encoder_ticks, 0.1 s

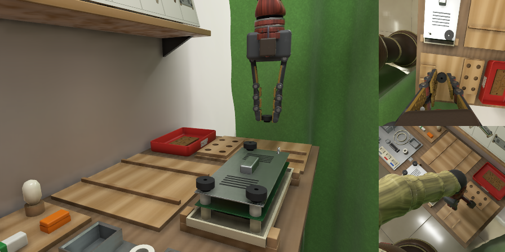R joints 40 10 37 97 -1 36 -100, 420 -332 941, -1 0 -100, 87 -49 -1, 24. Torso joints 255. Camera 705 248 1056, -16 -96 -22, -98 18 -3
2506,2165,2464,3150,2038,2462,907,24,255

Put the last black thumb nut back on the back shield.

2459,2145,2471,3175,2045,2454,642,18,255
